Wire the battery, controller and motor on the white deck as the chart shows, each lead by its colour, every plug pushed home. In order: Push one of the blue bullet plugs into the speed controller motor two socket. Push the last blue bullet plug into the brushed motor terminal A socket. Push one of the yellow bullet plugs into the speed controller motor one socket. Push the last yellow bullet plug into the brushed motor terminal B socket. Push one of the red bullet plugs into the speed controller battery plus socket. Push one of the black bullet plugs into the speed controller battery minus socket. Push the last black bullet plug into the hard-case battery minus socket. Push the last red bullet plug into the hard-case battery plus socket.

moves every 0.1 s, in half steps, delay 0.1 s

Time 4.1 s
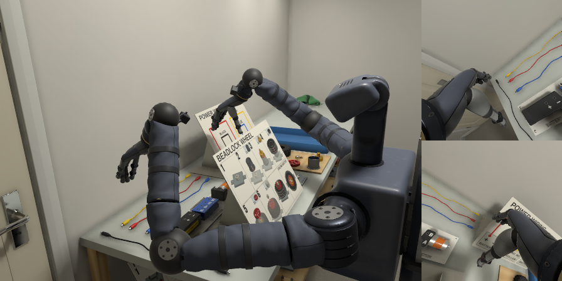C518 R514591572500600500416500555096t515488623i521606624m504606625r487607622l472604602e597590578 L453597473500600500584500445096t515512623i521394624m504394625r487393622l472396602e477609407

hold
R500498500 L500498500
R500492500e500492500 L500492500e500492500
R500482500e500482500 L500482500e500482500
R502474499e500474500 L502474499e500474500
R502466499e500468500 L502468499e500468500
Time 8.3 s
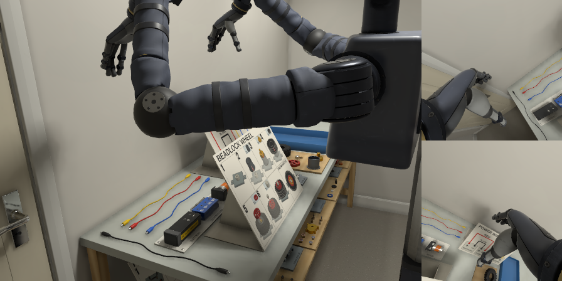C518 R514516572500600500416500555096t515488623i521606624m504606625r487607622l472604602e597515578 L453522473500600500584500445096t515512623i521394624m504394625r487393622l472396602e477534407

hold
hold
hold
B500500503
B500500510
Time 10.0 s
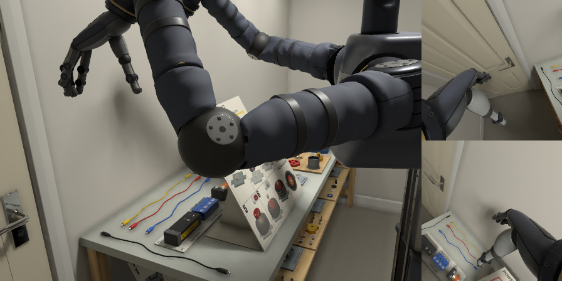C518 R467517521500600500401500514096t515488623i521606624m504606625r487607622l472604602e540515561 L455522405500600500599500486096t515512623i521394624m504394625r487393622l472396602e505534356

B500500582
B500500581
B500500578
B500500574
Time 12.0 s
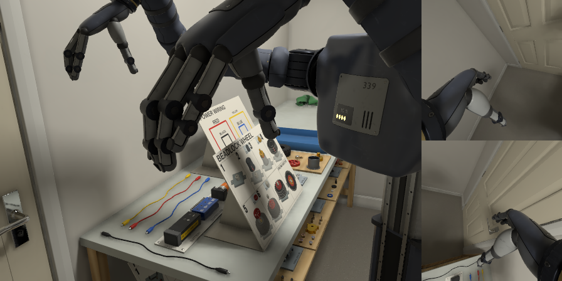C518 R448516428500600500411500455096t515488623i521606624m504606625r487607622l472604602e485515503 L503522326500600500589500545096t515512623i521394624m504394625r487393622l472396602e573534314

Ri497500500m500466493r500476499l501488505
Ri495500500m501445471r501442481l504457504
Ri495500500m502450457r502439455l507437481
Rm502472461r503460449l506449456
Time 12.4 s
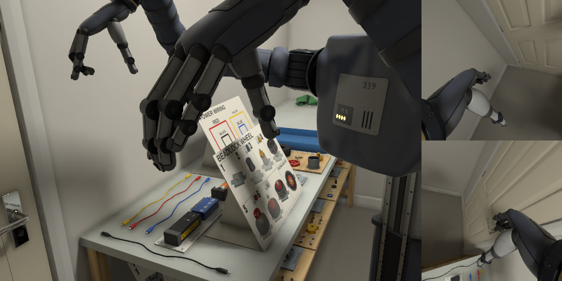C518 R448517428500600500411500455080t515488623i517605624m505560609r487564614l474577609e485515503 L503522326500600500589500545096t515512623i521394624m504394625r487393622l472396602e573534314

Rm501491479l503476456
Rm501498492l501498474
Rm500499494l500500494
Rr500501496l500501497
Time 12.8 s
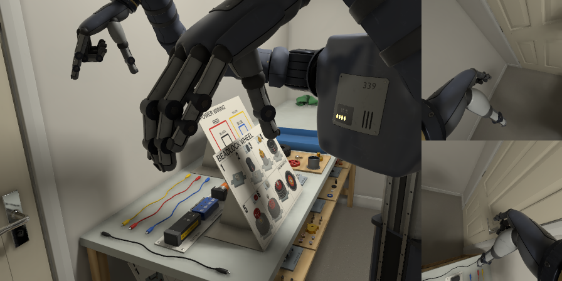C518 R448516428500600500411500455072t515488623i515605624m506544578r490539570l479539562e485515503 L503522326500600500589500545096t515512623i521394624m504394625r487393622l472396602e573534314

Rm500500497r500500498l500500498
Rr500500498
R501500502t500502501i500494502r500500499
R501504515t500511501i500484500
R502512535t500512501i500484498
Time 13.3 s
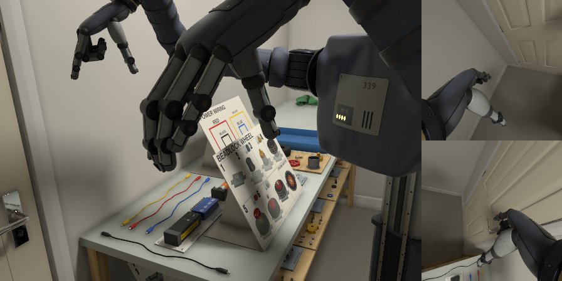C518 R448517428500600500411500455071t515488623i515605624m506543574r490540567l479539560e485515503 L503522326500600500589500545096t515512623i521394624m504394625r487393622l472396602e573534314

R503530561t500513501i500488495
R506548580i500489484
R506560584510500497500t500504499i501489485
R504560581520502495500t500501497i501490488
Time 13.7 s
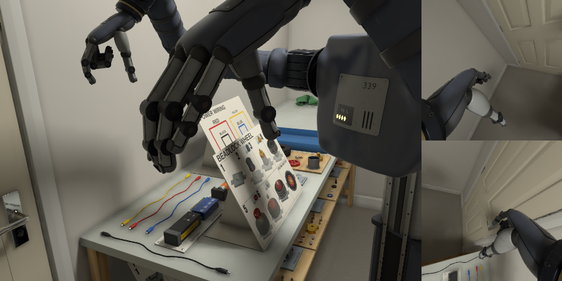C518 R449523440500600500411500455046t515503626i515584619m506543574r490540566l479539560e488520515 L503522325500600500589500545096t515512623i521394624m504394625r487393622l472396602e573534314

R507560572528504493500t500504494i501490496
R510558569532504493500t500510487i501489500
R510558569533504495500t501511483i501495500
R511558572533506495500t501510487i501496500
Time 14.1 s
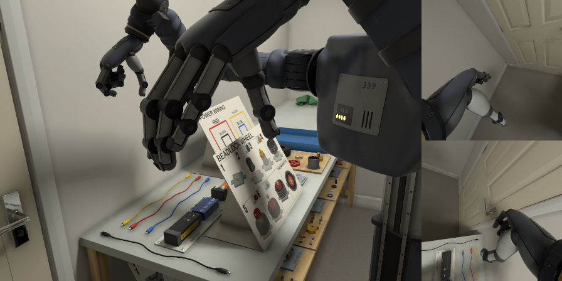C518 R450536457504598518410511458033t516509620i517570608m506543574r490540566l479539560e492524526 L503522326500600500589500545096t515512623i521394624m504394625r487393622l472396602e573534314

R514560573531508496500t501509493i500498500e522502536 Le498500501
R515562571532506497500t501510498e524496535
R517560570533506499500t500503499i500498499e523504533
R517560570531508500500t500505498i501492497m500500498r500501498l500501498
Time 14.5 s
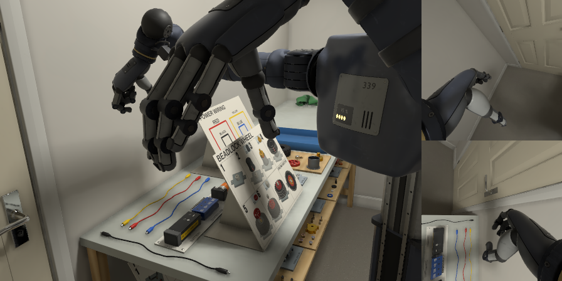C518 R453549473508591540409523466019t517521607i517566608m506543574r490540566l479539560e497525533 L503522326500600500589500545096t515512623i521394624m504394625r487393622l472396602e573534314

R518562572530510501500t500502500i500499500m499500500r500501500l501500500
R517562574530510503500t501503500i500502501m500500501
R518564576529512504500i499502501m500500501r500500501l500500501
R518564576527512505500t501502500i500502500
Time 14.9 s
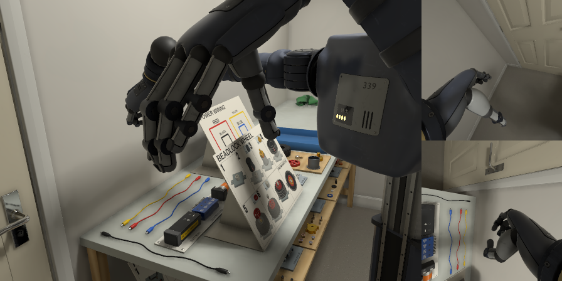C518 R458563492511578561406529480013t517526606i518565608m506543574r490541566l479539560e504529542 L503522326500600500589500545096t515512623i521394624m504394625r487393622l472396602e573534314

R519562575525512505500t500502500i500501500
R522562576524514508500
R523562578522516509500
R523562578520516508500
